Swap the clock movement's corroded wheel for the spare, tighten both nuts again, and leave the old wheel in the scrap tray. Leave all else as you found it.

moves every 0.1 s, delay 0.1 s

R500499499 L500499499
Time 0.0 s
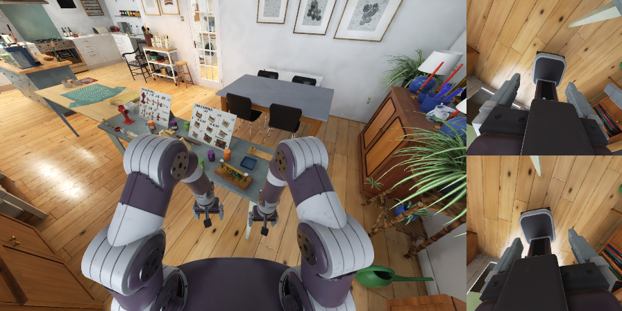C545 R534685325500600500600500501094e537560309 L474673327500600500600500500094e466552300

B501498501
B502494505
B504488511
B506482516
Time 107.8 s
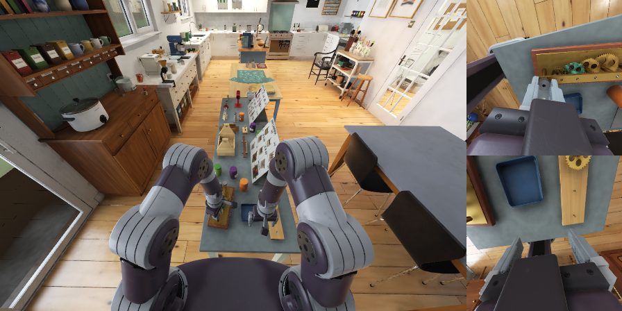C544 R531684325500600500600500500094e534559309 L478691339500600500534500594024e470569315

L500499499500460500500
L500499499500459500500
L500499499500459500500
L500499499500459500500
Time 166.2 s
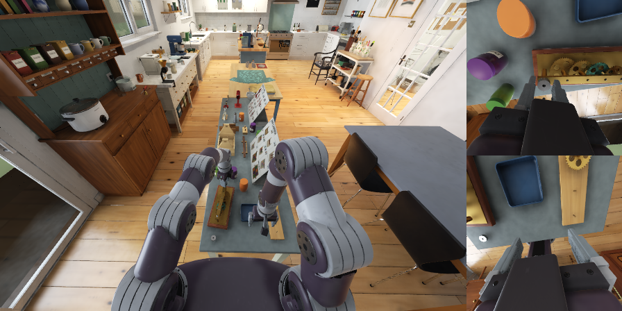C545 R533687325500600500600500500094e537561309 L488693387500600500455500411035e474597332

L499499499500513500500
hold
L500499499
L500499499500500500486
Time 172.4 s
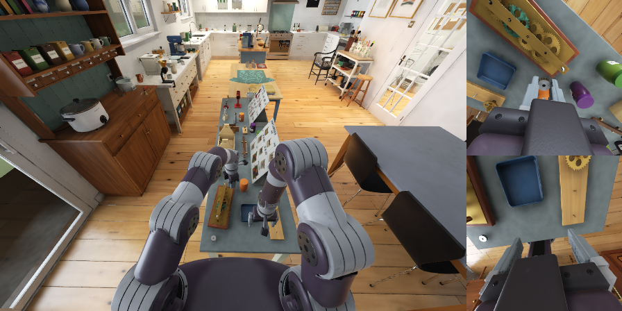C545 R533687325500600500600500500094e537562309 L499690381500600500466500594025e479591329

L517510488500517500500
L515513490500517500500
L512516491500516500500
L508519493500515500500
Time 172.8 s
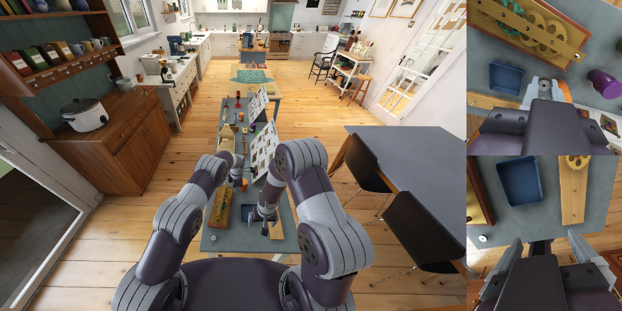C545 R533687325500600500600500500094e537562309 L506695377500600500492500600025e484594328

L504522496500514500500
L501524498500512499500
L500525498500509499500
L500520498500506500500
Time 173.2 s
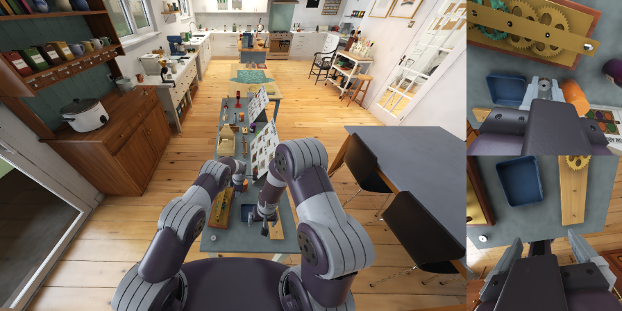C545 R533687325500600500600500500094e537562309 L508705376500600499511501599025e486601328

L500513499501504500500
L500506499
hold
hold
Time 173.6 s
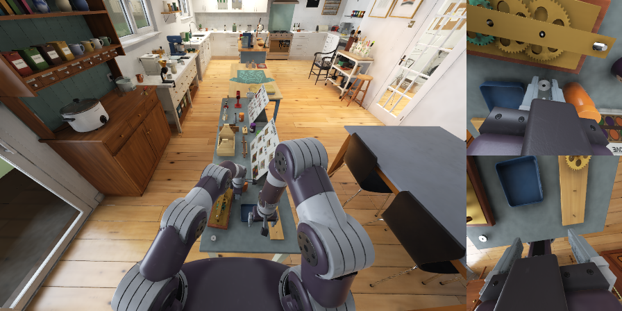C545 R533687325500600500600500500094e537562309 L508711376500600500516500599025e486606329

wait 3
L499500499
L499501499
L499502499
L500502499
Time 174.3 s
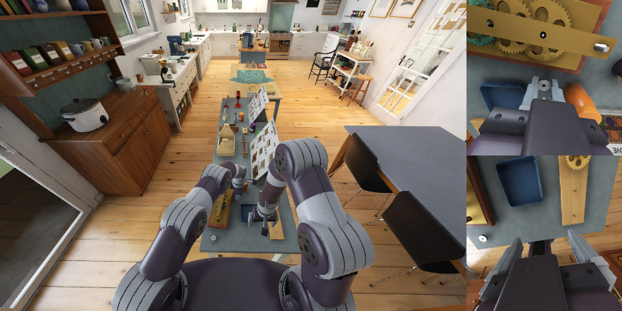C545 R533687325500600500600500500094e537562309 L508711376500600500516500599025e486607329

L500502499
L500502499
hold
L500501499
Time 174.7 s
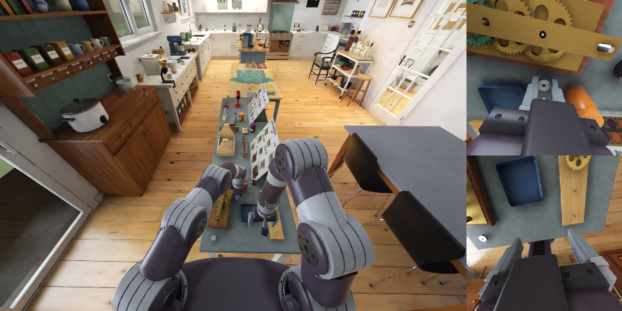C545 R533687325500600500600500500094e537562309 L508712376500600500516500599025e486608329

L500502499
L499502499
L499501499
L499501499
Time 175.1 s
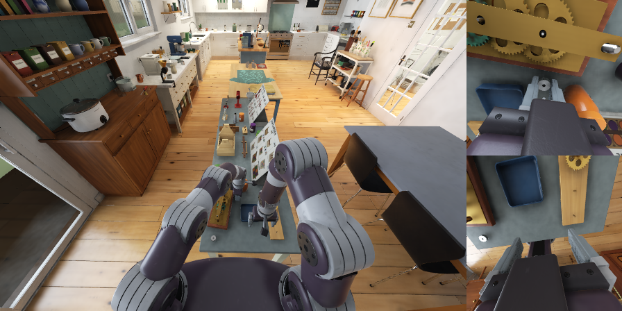C545 R533687325500600500600500500094e537562309 L508713376500600500516500599025e486609329

L500502499
L500502499
L499502499
L499502499
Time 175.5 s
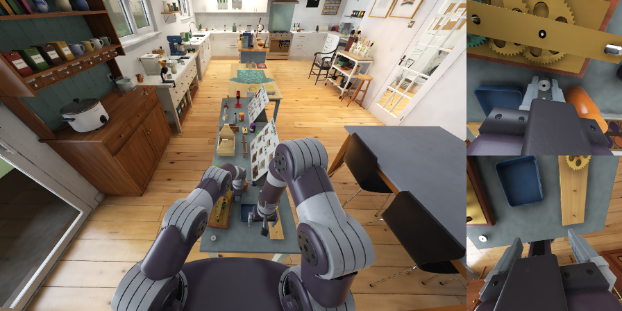C545 R533687325500600500600500500094e537562309 L508715376500600500516500599025e486610329

L499502499
L500501499
L500501499
L500501499
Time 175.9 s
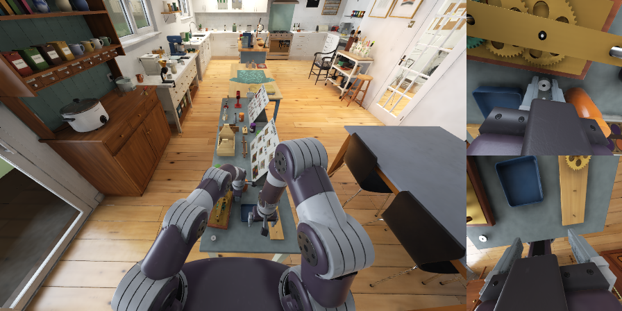C545 R533687325500600500600500500094e537562309 L508716376500600500516500599025e486611329

hold
L499499499
hold
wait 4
L500499499500500500515
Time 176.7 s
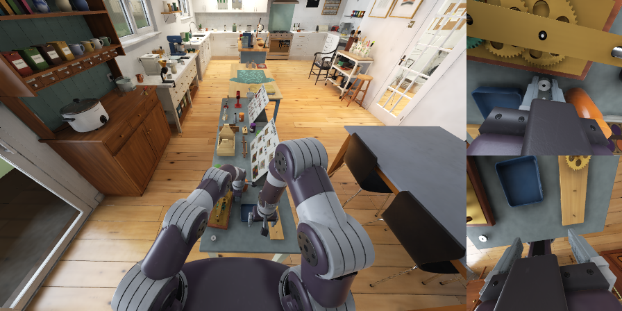C545 R533687325500600500600500500094e537562309 L508716376500600500516500599025e486611329

L500499499500501500509
hold
L499499499500500500500
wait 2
L500494499
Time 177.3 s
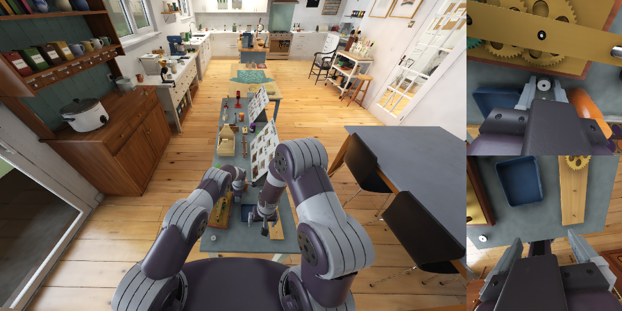C545 R533687325500600500600500500094e537562309 L508716376500600500516500599034e486611329

L500489499500501500500
L500482499500502500500
L499477498500503500500
L499473498500505500500
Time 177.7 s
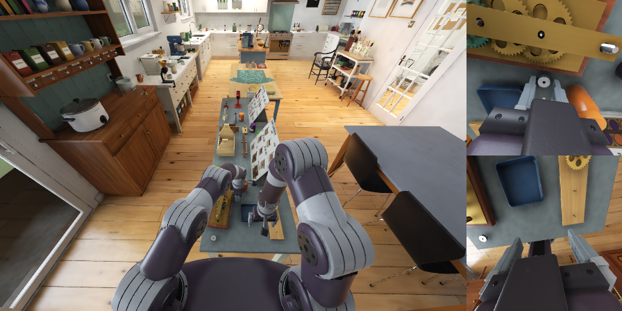C545 R533687325500600500600500500094e537562309 L508712375500600500517500598034e486608329

L499473498500507500500
L497475497500510500500
L495477496500512500500
L494479495499515500500
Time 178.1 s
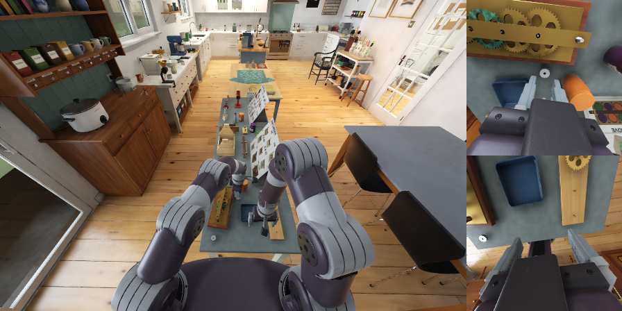C545 R533687325500600500600500500094e537562309 L507701375500600500528500596034e485598328

L492480495499517500500
L491483495500518500500
L490486494500519501500
L490490494500518501500
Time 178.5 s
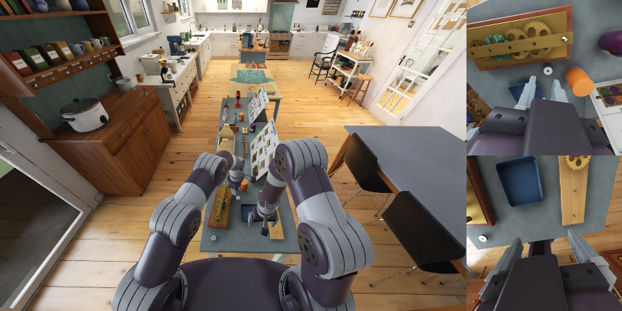C545 R533687325500600500600500500094e537562309 L504693373501600500550499587034e483590326

L490494494499517500500
L490496494499517500500
L490497493500517500503
L489497494500516500500
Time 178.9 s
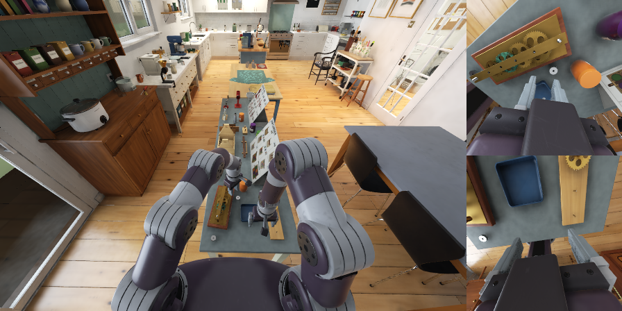C545 R533687325500600500600500500094e537562309 L500691371500600499571500571034e481585325

L488498493500516500496
L488498494500516500500
L488498493500516501500
L488498493500516501500
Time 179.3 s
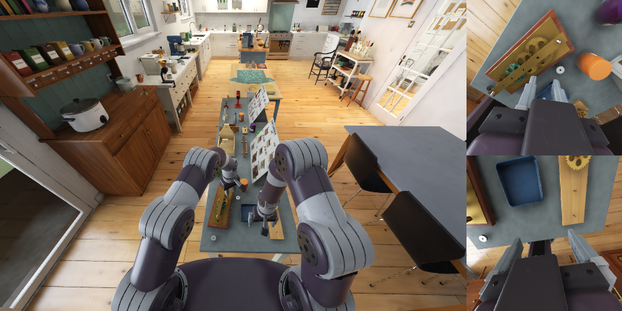C545 R533687325500600500600500500094e537562309 L496690369501600500586500552033e478582324

L488498493500516500500
L489498494500516500500
L490499494500516500503
L490500493500516500500
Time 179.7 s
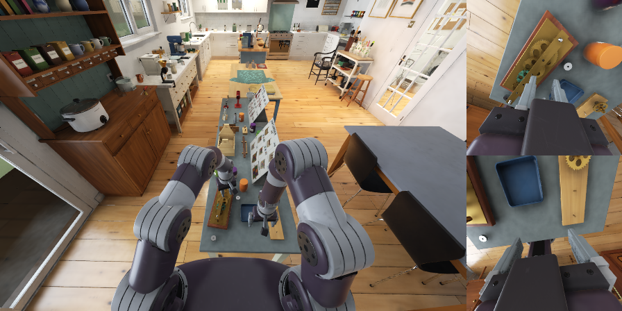C545 R533687325500600500600500500094e537562309 L491689367500600500595500530033e476580323

L491500494500516500494
L492502495500516501500
L492503495500516501500
L493504495500515500500
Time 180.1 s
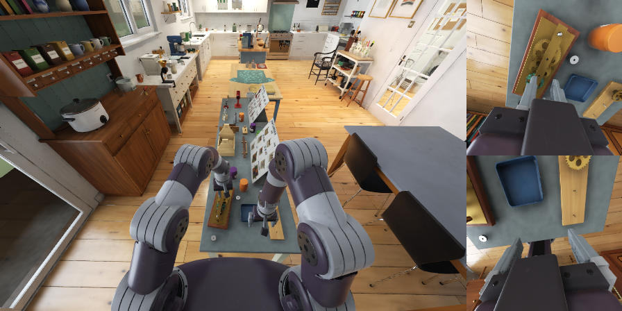C545 R533687325500600500600500500094e537562309 L487690364500600500600500506030e474578322

L494504495500513500500
L495504496500510500500
L497502498500506500500
L499500499500503500500
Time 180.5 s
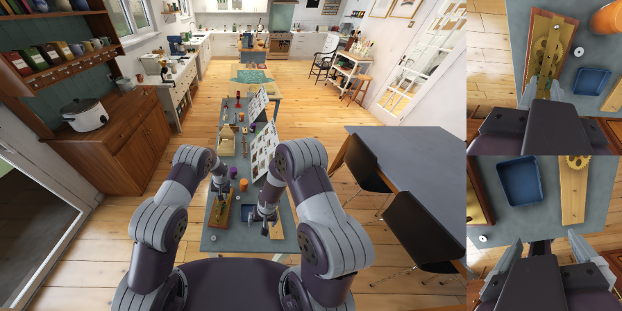C545 R533687325500600500600500500094e537562309 L485692363500600500599500487030e473579323

hold
L500499499
hold
L499500499500500500503
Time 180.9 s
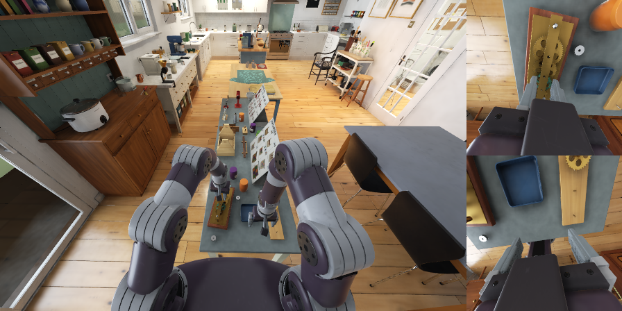C545 R533687325500600500600500500094e537562309 L484692363500600500599500484030e473579323

L499502499
L500506499500500500495
L500511499
L500514499500500500493
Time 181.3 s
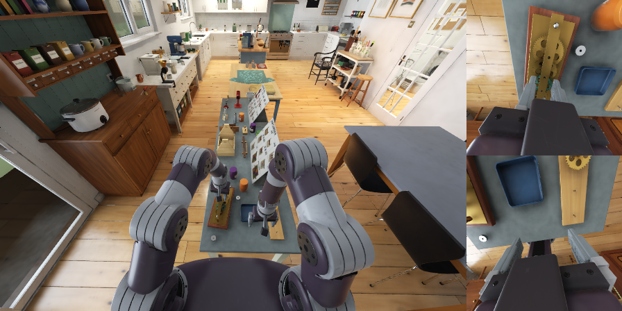C545 R533687325500600500600500500094e537562309 L484694363500600500599500484028e473580323

L499512499
L499507499
L500503499
hold
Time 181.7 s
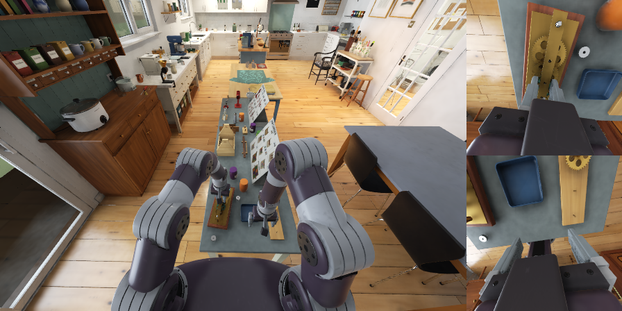C545 R533687325500600500600500500094e537562309 L484699363500600499599500484026e473584325

L500499499
L499499499500500500481
hold
hold
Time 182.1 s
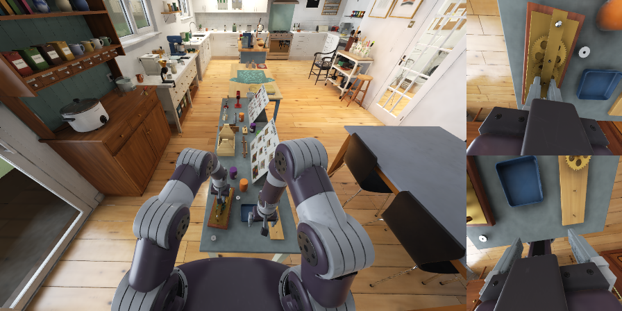C545 R533687325500600500600500500094e537562309 L484699363500600499599500484017e473584325

L500499499
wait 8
L500498499
L500496499
L500495499
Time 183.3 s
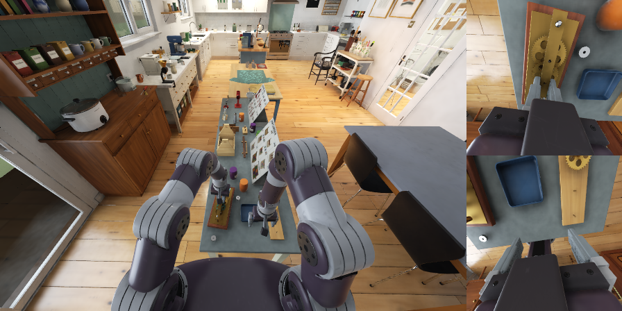C545 R533687325500600500600500500094e537562309 L484699363500600499599500484018e473584325

L500494499
L500494499
L500494499
L499493499
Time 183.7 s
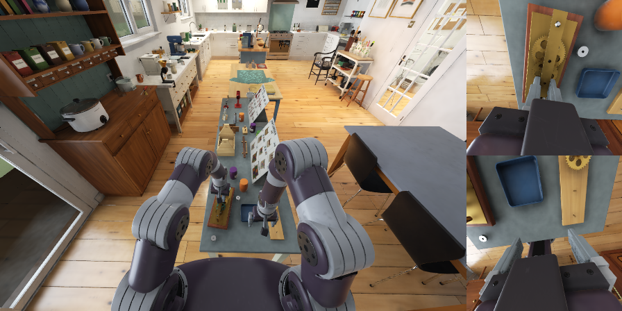C545 R533687325500600500600500500094e537562309 L484697363500600499599500484018e473583324

L500493499
L500493499
L500493499
L500494499
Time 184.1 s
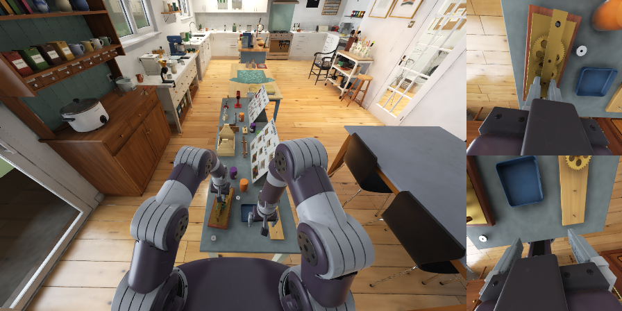C545 R533687325500600500600500500094e537562309 L484695363500600500599500484018e473581324

L500494499
L500495500
hold
hold
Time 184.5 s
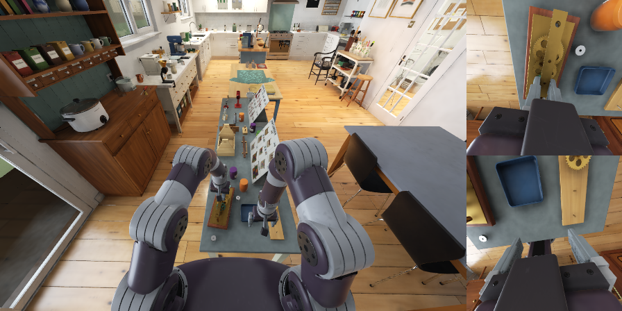C545 R533687325500600500600500500094e537562309 L484693363500600499599500484018e473580323

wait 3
R496499501500500500493 L496497499500501500500
R490499504500501500485 L492496500500502500500
R482499508500502500500 L486494502500503500500
R476499511500502500493 L481493503500503500500
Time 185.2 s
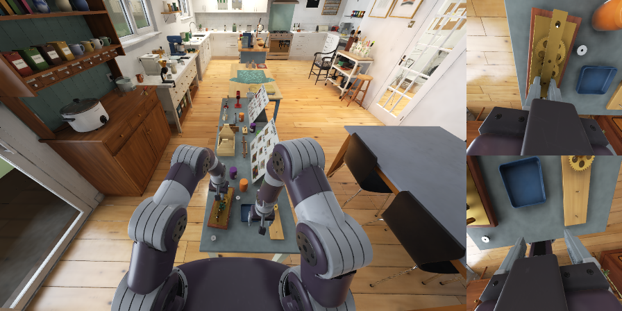C545 R531687326500600500600500499079e535562309 L482693363500600499598500482018e471579323

R472500513500502500500 L476494504500504500500
R468500515500503500493 L474495505500506500500
R467500516500503500500 L473496506501507500500
R466500516501503501492 L473496506501507501500
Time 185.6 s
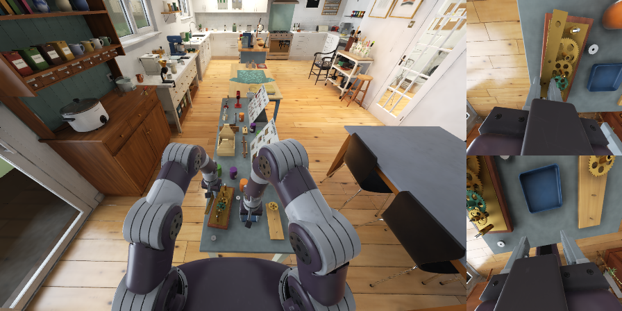C545 R518688332501600499600499495065e528564310 L472691365500600499597499475018e466578324

R466500514501503501500 L473497505500507501500
R466500514500503501493 L473497506500507501500
R467501514500503501500 L473498506500508500500
R467502514500503501493 L474498506500508500500
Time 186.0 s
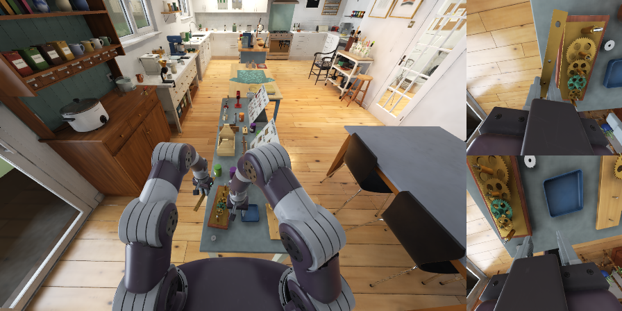C545 R504688339501600499600499491050e520568311 L461690368500600500593500464018e459578325

R466504513500503501500 L473498506500509500500
R466505511501503501493 L474498506501509501500
R469506510501503500500 L476498505501509501500
R474505508500502500492 L479498504500508501500
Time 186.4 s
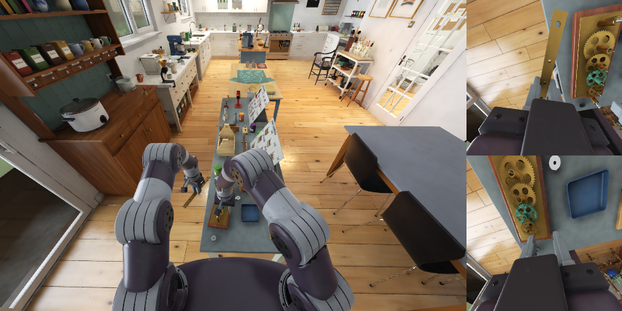C545 R490690345500600500599499486036e512574312 L449690371500600500588500452018e452579326

R481504506500501501500 L485498503500506500500
R488502504501501501500 L490498502500504500500
R495500501501501501500
hold
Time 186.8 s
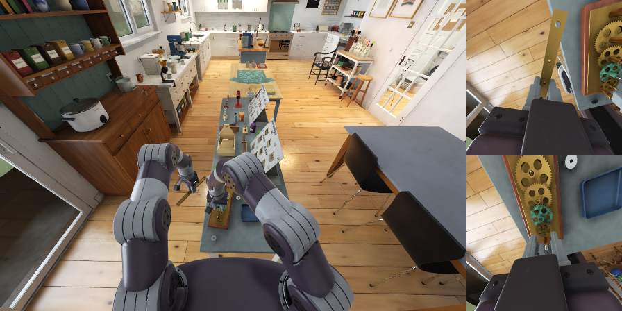C545 R482692347501600500599499484028e508579313 L443690373500600500583500445018e448580326

R501499499 L501498499
hold
hold
hold
hold
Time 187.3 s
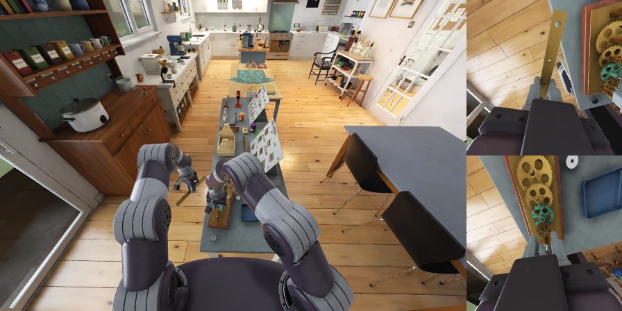C545 R482692347500600500599500484028e507579313 L443690373500600500583500445018e448580327

R502498498 L502498498
hold
hold
hold
R501502499500500500503
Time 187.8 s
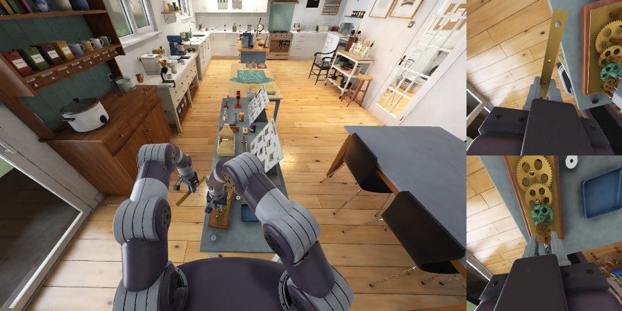C545 R482692347500600500599500484028e508579313 L443690373500600500583500445018e448580326

R501505499500500500496
R501510499
R501513499500500500497
R502515499
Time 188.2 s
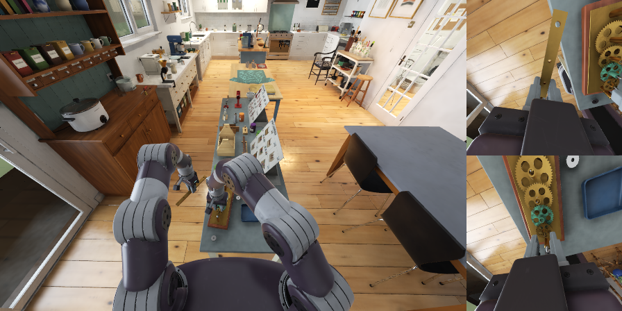C545 R482694347500600500599500484024e507581314 L443690373500600500583500445018e448580326

R502515500
R501512499
R501508499
hold
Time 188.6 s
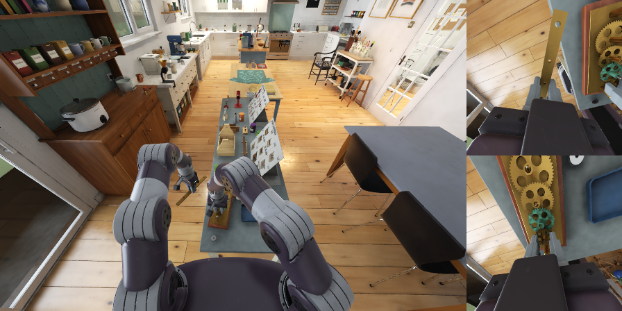C545 R482701347501600499599499484023e506586315 L443690373500600500583500445018e448580326

R501500499500500501503
hold
R501499499501500500494
hold
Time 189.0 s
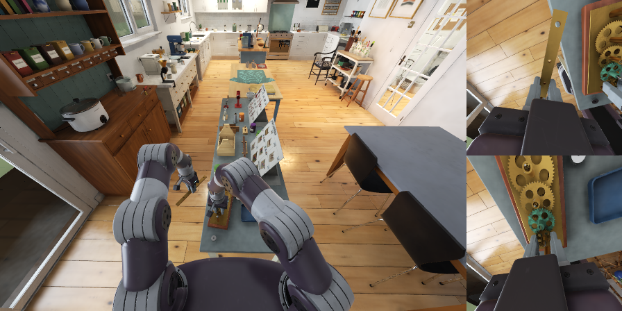C545 R482702347500600499599500484026e506586316 L443690373500600500583500445018e448580326

R501499499500500500500
hold
hold
R501499499500500500486
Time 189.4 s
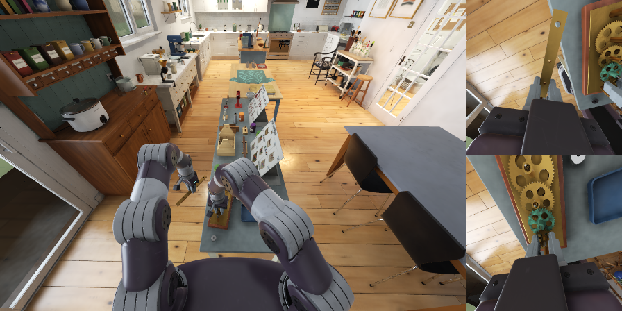C545 R482702347500600500599500484020e506586316 L443690373500600500583500445018e448580326

hold
hold
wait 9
R501498499
R501495499
